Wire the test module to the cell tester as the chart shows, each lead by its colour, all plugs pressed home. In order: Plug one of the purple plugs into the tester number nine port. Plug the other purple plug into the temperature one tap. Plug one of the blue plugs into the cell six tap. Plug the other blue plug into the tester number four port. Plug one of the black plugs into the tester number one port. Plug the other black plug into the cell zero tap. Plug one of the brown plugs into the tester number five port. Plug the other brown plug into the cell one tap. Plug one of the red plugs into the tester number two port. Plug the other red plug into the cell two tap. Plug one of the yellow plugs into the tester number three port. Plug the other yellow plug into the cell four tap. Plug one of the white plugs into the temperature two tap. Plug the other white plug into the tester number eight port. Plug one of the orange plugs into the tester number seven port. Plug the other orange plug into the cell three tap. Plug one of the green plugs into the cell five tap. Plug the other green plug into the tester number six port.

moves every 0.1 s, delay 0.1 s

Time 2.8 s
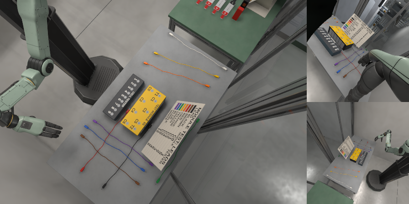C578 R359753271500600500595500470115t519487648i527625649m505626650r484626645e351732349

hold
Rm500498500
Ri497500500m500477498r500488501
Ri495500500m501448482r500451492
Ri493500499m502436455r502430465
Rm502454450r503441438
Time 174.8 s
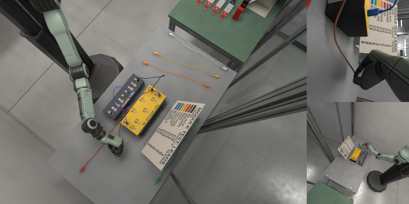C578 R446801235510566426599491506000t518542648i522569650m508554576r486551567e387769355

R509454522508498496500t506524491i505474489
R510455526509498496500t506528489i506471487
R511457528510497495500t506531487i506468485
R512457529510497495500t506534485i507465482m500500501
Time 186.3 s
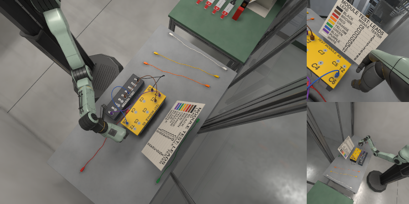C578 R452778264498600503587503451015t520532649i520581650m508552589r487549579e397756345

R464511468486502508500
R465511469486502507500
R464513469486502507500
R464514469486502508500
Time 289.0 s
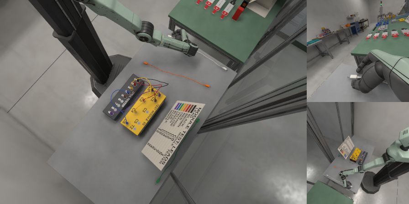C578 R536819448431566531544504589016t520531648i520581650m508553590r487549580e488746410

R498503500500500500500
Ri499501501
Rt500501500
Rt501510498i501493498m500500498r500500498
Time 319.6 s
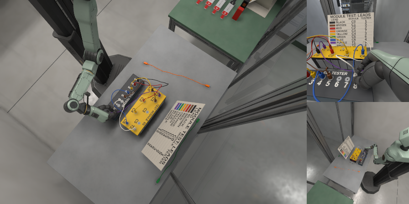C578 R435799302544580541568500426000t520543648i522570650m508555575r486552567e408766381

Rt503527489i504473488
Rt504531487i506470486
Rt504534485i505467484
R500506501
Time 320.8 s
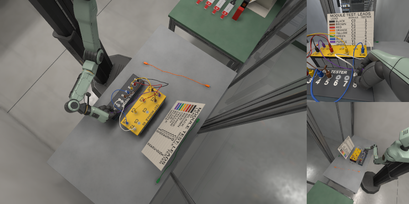C578 R435802302545580540568499426000t520545648i523570650m508555575r486552567e409766381

hold
R501513503
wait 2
R501509502
R501505502
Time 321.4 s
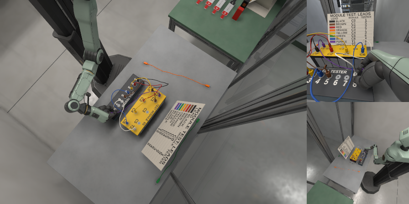C578 R435802302545580540568499426000t521545648i523571650m508555575r486552567e408766381

R501502501
R501499500
hold
hold
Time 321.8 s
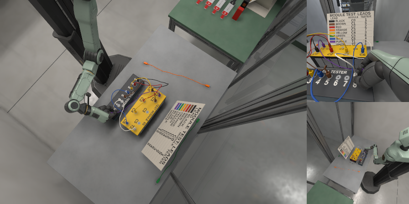C578 R435802302544580541568500426000t520544648i522570650m508555575r486552567e409766381

R500499500t503527489i504471488r500500499
Rt502520493i503478492m500500499r500501498
Rt502515495i502483494r500501499
hold
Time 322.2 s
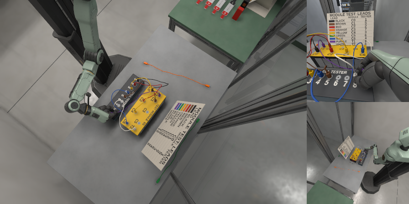C578 R435802302544580541568500426000t519544648i523571650m508555575r486552566e409766381

Rt502516495r500499501
Rm500500501
hold
R500503500t502510497i501489496m500498503r500499503
R500505500t501499499i499499498m500496506r500497507
Rt500492500i498506500m500500509r500498507
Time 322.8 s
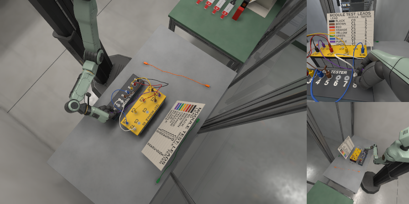C578 R436802302544580541568500426000t519543648i523571650m508554576r486551567e409766381

R500503501t500491500i498507500m500500512r500499507
R498497499t500492501i498507501m500501510r500499507
R496490497t500497500m500501509
R494484494i499502500m500502506
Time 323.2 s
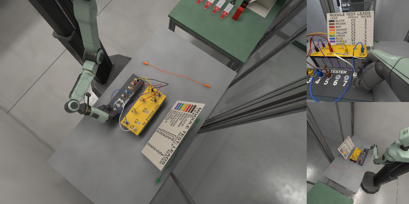C578 R435801302544580541568500426012t520534649i520579650m508552589r486548578e408765380

R493481493
R494484495m500500499
R495489496i500499500
R497494498i500498500m500499497
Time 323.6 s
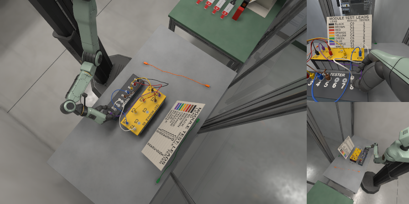C578 R432794299544580541568500426013t520535648i520580650m508553593r486548580e407764377

hold
Ri500498499
hold
R500499500t500498500i499502499
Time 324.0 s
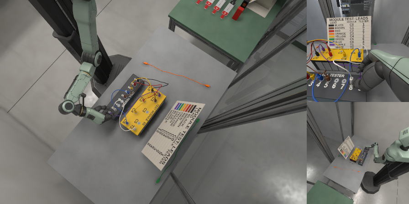C578 R432793299544580541568500426012t520534648i520578650m508553590r486548580e406764376

R502491500498500499500t500497501i499503500
R505481501496499499500i499503500
R512472504493496497500
R521466506488494495500
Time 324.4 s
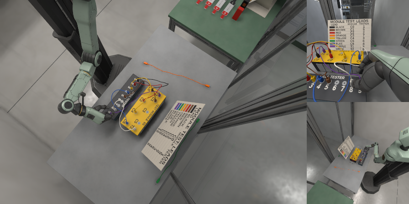C578 R433787299545581538569496427016t519532649i520581650m508552590r486548580e407764377

R529463508485493495500
R535464509484493494500
R539467511484492494500
R542470512484491495500
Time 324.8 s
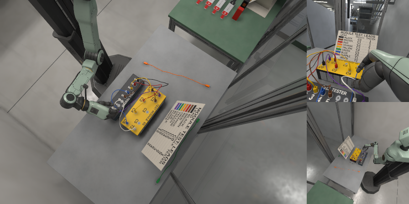C578 R447771302548585523575475439016t519531649i520581650m508552590r486548580e411766381

R544474513484492496500
R546477514484492496500
R548481515484491496500
R549485516484490497500
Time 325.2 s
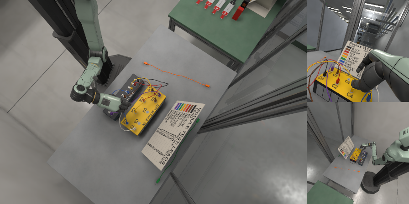C578 R467760307550586508580458457016t519531649i520581650m508552590r486548580e417768386

R549488517484490498500
R549491518484490498500
R550495518484490498500
R550497519484490498500
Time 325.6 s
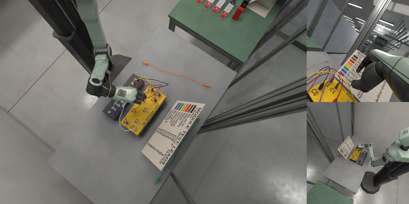C578 R489755315551586495584449482016t519531649i520581650m508552590r486548580e423769390

R550501520484490499500
R550504520484489499500
R549507520485489499500
R548509520485489499500
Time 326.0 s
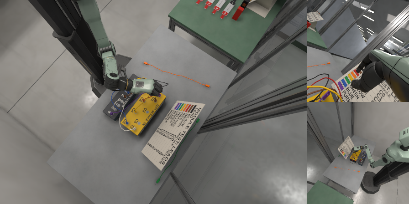C578 R508755322554583484584447505016t519531649i520581650m508552590r486548580e428770393

R547512520485489500500
R547514520485488500500
R546517521485488500500
R544519521485488500500
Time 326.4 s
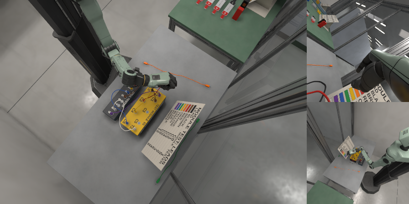C578 R529760331557579475581451532016t519531649i520581650m508552590r486548580e433770395

R540520519487488500500
R534519516489490500500
R524515512492493500500
R515510508495495500500
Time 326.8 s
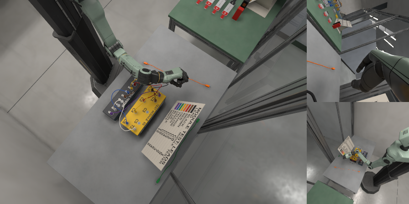C578 R547768339561573470574460554016t519531649i520581650m508552590r486548580e439769395

R507505503
hold
hold
hold
hold
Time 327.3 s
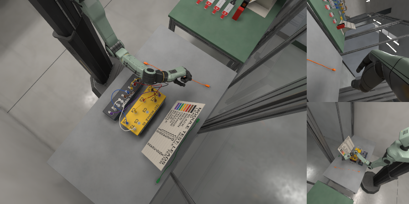C578 R551771341562572470572463559016t519531649i520581650m508552590r486548580e440768395

B504500500
B515500500
B529500500
B536500500
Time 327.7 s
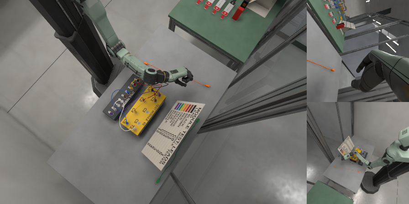C578 R554770340563572470571462559016t519531649i520581650m508552590r486548580e443768394

B535500499
B526500499
B512500499
hold
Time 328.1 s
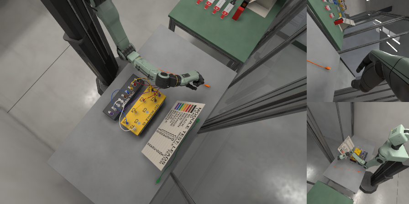C578 R570772336562573470572463559016t519531649i520581650m508552590r486548580e457768390

hold
hold
hold
R508506502498498500500
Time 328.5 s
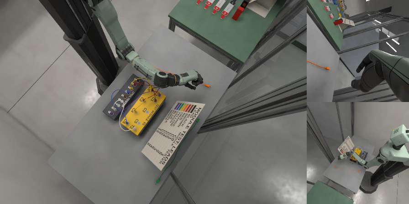C578 R568771336562572470572463559016t519531649i520581650m508552590r486548580e457768390

R513509507496496500500
R519515511493493501500
R526521514491490501500
R530527515490489501500
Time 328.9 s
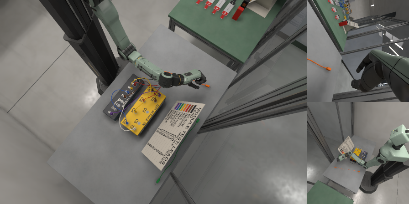C578 R575776340564570469567468568016t519531649i520581650m508552590r486548580e460768390

R531532516489488501500
R528534515489487501500
R525536514489487500500
R522539513489487500500
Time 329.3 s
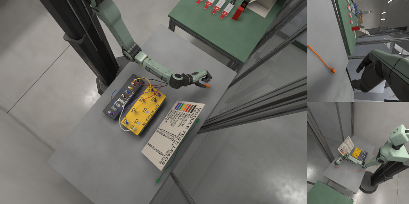C578 R588791346569566470553482583016t519531649i520581650m508552590r486548580e467765388

R518541511490488501500
R512538508492490501500
R507532504494493500500
R503523502497496500500
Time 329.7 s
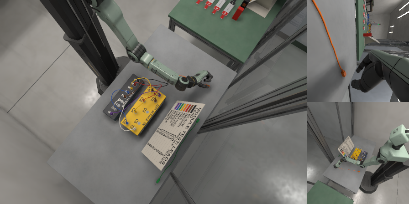C578 R596808351573562473538495592016t519531649i520581650m508552590r486548580e474762386

R500514501
R500507501
hold
R500500500
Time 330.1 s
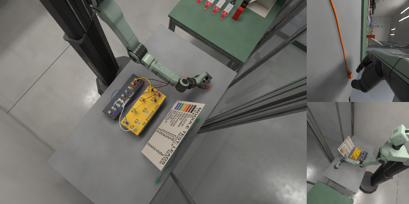C578 R596813351574562474536496593016t519531649i520581650m508552590r486548580e477760385

hold
hold
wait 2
R501507500
R502514501500500499500
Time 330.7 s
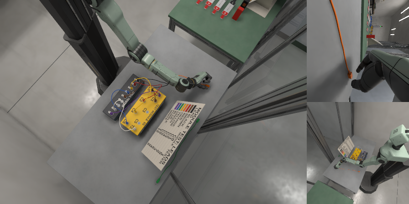C578 R596814351574562474536496593016t519531649i520581650m508552590r486548580e477760385

R501516501
R500513500
R500507500
R499504500t502500500
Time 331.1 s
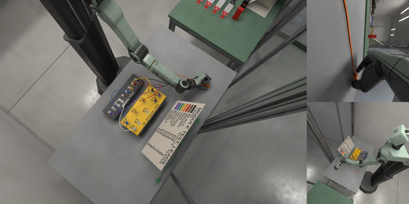C578 R597819351575561474536496593016t517532649i520581650m508552590r486548580e478759384

hold
Rt504499500
Rt503503500
Rt503505500i500497500
hold
Rt503506500
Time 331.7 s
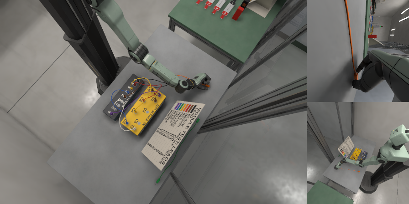C578 R597819351575561474536496593014t517534649i520581650m508552590r486548580e478759384

R500503501t503505500i501496500
Rt502505500i500495500
Rt502505500
Rt502505500i501494500
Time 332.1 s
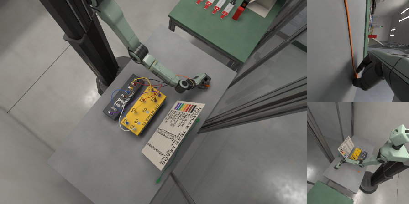C578 R597819351575561474536496593007t517539649i520579651m508552590r486548580e478759384

Rt502505500i501493500
Rt502506500i501493500
Ri501491499
Rt501505500i501490499
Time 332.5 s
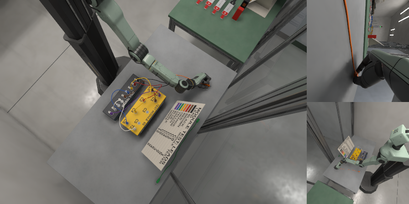C578 R597819352575561474536495593001t518544649i520576651m508552590r486548580e478759384

Rt501502499i501493498
Rt502515495i503482494m500500498r500501498
Rt504528488i506469487m500499496r500500496
Rt506536483i508461482
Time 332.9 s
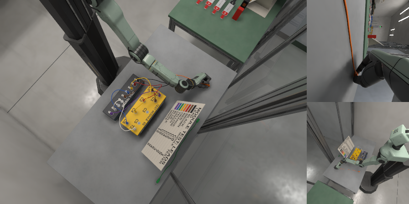C578 R597819352575561474536495593000t519546649i521574651m508552589r486549579e478759384

Ri508461481m500500496r500500496
Rm500500496r500500497
Rm500500496r500500497
Rm500500496r500501497
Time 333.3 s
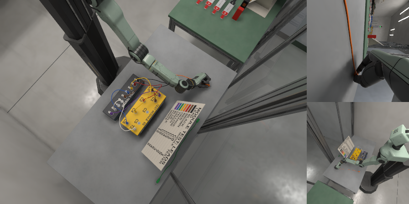C578 R597819352575561474536495593000t518548648i521573651m508552584r486548574e478759383

hold
R499502499t506533484m500500496r500501497
R499496499
R500486500501501502500m500500497r500501497
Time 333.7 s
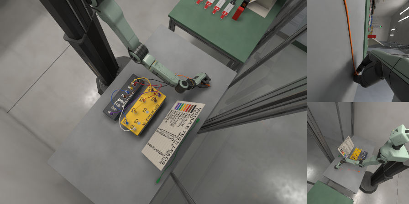C578 R597819351575561474536495593000t518547648i521573651m508552579r486550570e478759384

R501472500503503503500t505531486i507464484m500501498
R501462501504505503500t504524490i505471488m500501498r500501498
R500457505505506504500t503517494i504478492m500501498r500501498
R499456509507507505500t504520492i502474490m500501498r500502499
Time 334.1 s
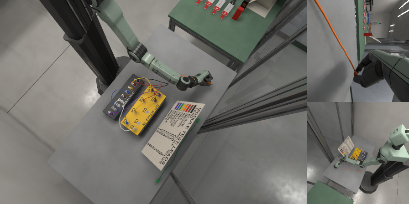C578 R597806352571565473541493591000t518548648i527572651m508553576r486551568e476761385

R497457514507508506500t507524490i499472488m500501499
R495458520507509506500t508528488i502469486
R492463528508509505500t510533485i507467485
R489468533508508505500t509536483i507464483m500500501r500499500
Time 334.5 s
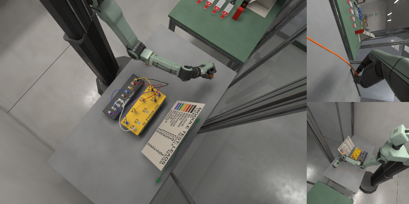C578 R594787359561574472553488584000t517546648i521572651m508554575r486552567e474763389

R488473537508508505500
R487478541508508505500t509536483
R486482543508508505500
R486484544508507505500
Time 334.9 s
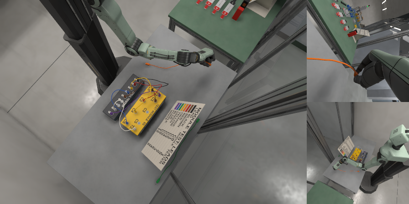C578 R587775379550583475566482573000t517546648i522572651m508554576r486552567e469767399

R486486544508507505500
R486487543508507505500
R487490538507506504500
R490491531506505503500
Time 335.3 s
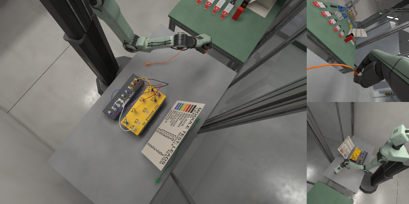C578 R580770398542589479575479563000t517546648i522572651m508554576r486552567e466768405

R493493522504503503500t510535483
R496496514502501502500
R498498506t510533485i506466485
R500499502501500500500t509526490i504473489m500500499r500501499
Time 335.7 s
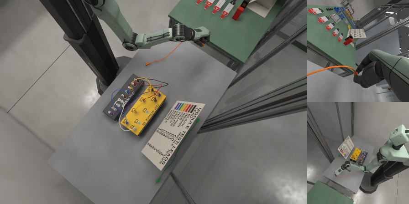C578 R578768405538590481577479560000t518547648i522572651m508554576r486552567e465769407

Rt508519493i503480493m500501498
R500500500t506517494i503482494m500500499
Rt504518494r500500501
Rt502518494m500500501
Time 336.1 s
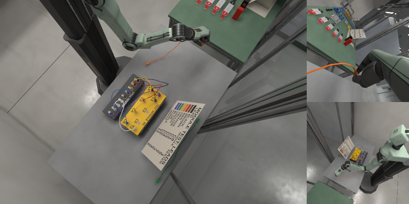C578 R578768405538591482578479560000t522545649i521572651m509554574r486552566e465769407

hold
R499500500
hold
hold
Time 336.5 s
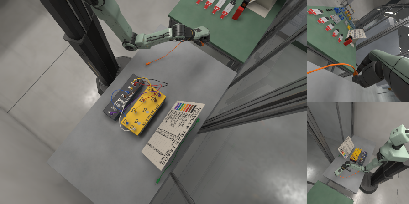C578 R578768405539591482577479560000t522545649i521572651m509554575r486552567e465769407

hold
B497500497
B490500491
R499499501t501518494 B480500482
B469501472
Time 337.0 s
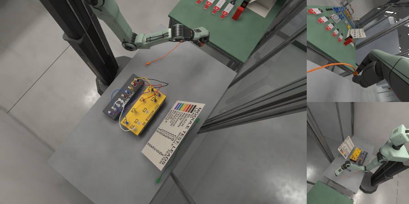C578 R575768403538591481579479558000t522545649i521572651m509555575r486552567e461769407

R496498500 B460501464
B453502459
R499499500 B448502454
B444502452
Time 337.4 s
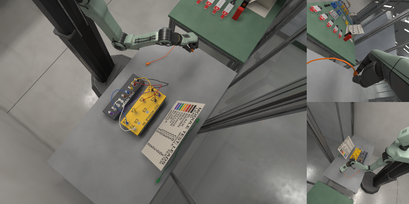C578 R557768392536591478584479550000t521545649i521572651m509555575r486552567e446769408

B443503451
B445503450
B448502455
B453502460
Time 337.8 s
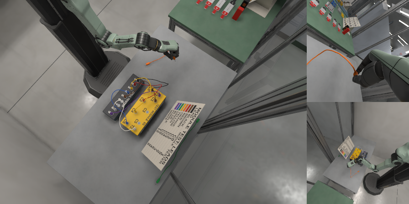C578 R528768380532590472591479536000t521545649i521572651m509555575r486552567e420769412

B460502464
Rt500518494i503481494 B468501473
B478501483
R502501500 B489500491
